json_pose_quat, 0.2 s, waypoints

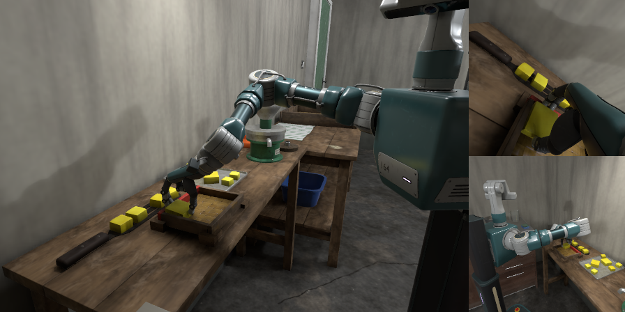R 588 -152 57, 12 -5 -99, 88 -47 13, 55, tips 15 8 125, 24 78 126, 6 78 125, -10 41 61, -21 40 55. Base. Camera 479 551 418, -6 -95 -30, -100 6 0
{"arm": {"position": [0.588, -0.152, 0.057], "rotation": [0.052, 0.856, 0.514, 0.036], "gripper": 0.055, "thumb": [0.015, 0.008, 0.125], "index": [0.024, 0.078, 0.126], "middle": [0.006, 0.078, 0.125], "ring": [-0.010, 0.041, 0.061], "little": [-0.021, 0.040, 0.055]}, "base": [0.000, 0.000, 0.000]}

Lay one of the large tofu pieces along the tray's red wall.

{"arm": {"position": [0.587, -0.152, 0.057], "rotation": [0.051, 0.856, 0.514, 0.035], "gripper": 0.062, "thumb": [0.015, 0.005, 0.125], "index": [0.024, 0.081, 0.126], "middle": [0.006, 0.081, 0.125]}, "base": [0.000, 0.000, 0.001]}
